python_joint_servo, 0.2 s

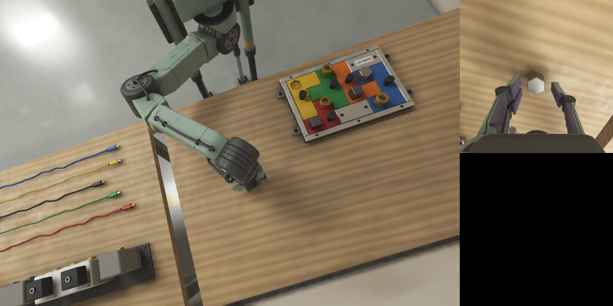R joints 61 107 -76 91 108 -104 28, 728 -118 48, 0 0 -100, 10 -100 0, 56. Torso joints 519. Base. Camera 875 -111 769, -33 -3 -94, 38 91 -16
arm.servo_j([1.069, 1.864, -1.318, 1.586, 1.878, -1.809, 0.493])
arm.gripper.move(0.056)
torso.move(0.519)
base.move(0.000, 0.000, 0.000)

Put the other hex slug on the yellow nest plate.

arm.servo_j([1.077, 1.841, -1.328, 1.616, 1.858, -1.791, 0.505])
